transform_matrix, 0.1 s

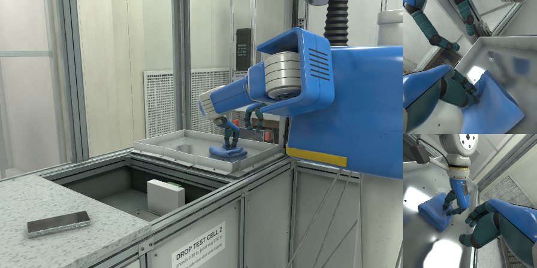R 465 -265 118, 5 -1 -100, 98 -21 5, 30, tips 15 24 124, 21 69 125, 4 70 125. L 552 -219 26, 1 3 -100, 22 97 3, 5, tips 15 -34 126, 22 -55 127, 4 -53 127. Base. Camera -297 1019 418, 62 -75 -21, -77 -63 -1
right matrix: 0.206 0.977 0.049 0.465 0.979 -0.205 -0.013 -0.265 -0.003 0.050 -0.999 0.118; gripper: 0.030; thumb: 0.015 0.024 0.124; index: 0.021 0.069 0.125; middle: 0.004 0.070 0.125
left matrix: -0.975 0.222 0.007 0.552 0.223 0.975 0.027 -0.219 -0.001 0.028 -1.000 0.026; gripper: 0.005; thumb: 0.015 -0.034 0.126; index: 0.022 -0.055 0.127; middle: 0.004 -0.053 0.127
base: 0.000 0.000 0.000

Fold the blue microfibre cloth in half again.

right gripper: 0.031; thumb: 0.015 0.024 0.125; middle: 0.004 0.069 0.125
left matrix: -0.975 0.223 0.008 0.552 0.223 0.975 0.027 -0.220 -0.002 0.028 -1.000 0.026; gripper: 0.000; thumb: 0.015 -0.043 0.123; index: 0.021 -0.047 0.125; middle: 0.004 -0.047 0.125
